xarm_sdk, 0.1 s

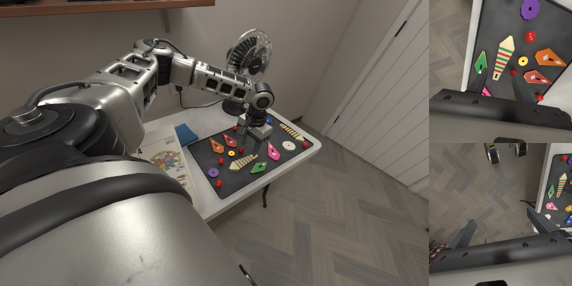R 384 -121 1138, 0 0 -100, 0 100 0, 110. L 451 270 843, 0 0 -100, 7 100 0, 52. Base. Head 49 46. Camera 93 60 1269, 46 52 -72, 75 -66 0
right.set_servo_cartesian([384.4, -120.8, 1138.5, -180.0, 0.0, 180.0])
right.set_gripper_position(850)
left.set_servo_cartesian([451.2, 269.9, 842.7, 179.9, -0.3, 175.8])
left.set_gripper_position(400)
base.move(0.0, 0.0, 0.0)
head.move(48.7, 45.9)

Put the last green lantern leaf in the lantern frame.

right.set_servo_cartesian([384.4, -120.5, 1138.3, -180.0, 0.0, 180.0])
left.set_servo_cartesian([460.4, 236.3, 829.3, 180.0, -0.3, 173.8])
base.move(0.3, 0.0, 0.0)
head.move(48.6, 45.9)
